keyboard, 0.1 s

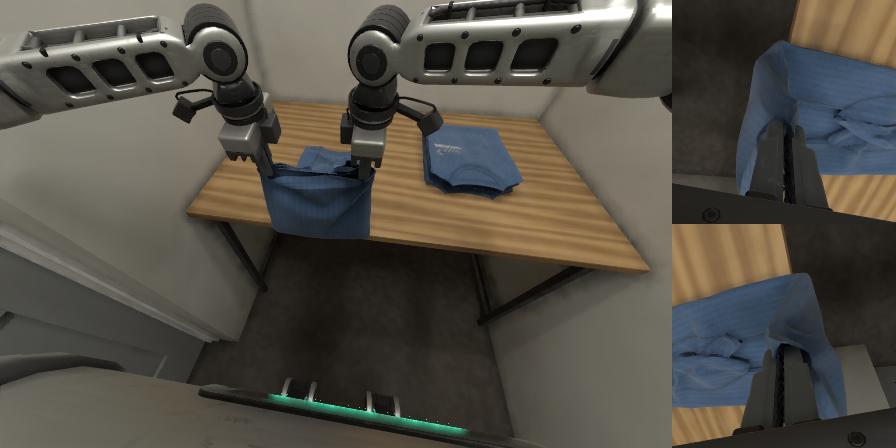R 55 287 354, 2 98 18, -14 18 -97, 4. L -136 288 367, 2 99 17, 14 -17 97, 4. Base. Head 8 52. Camera 529, 0 79 62, 100 0 0

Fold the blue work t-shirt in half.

R> x1 L> x2 B 29 0 0.0
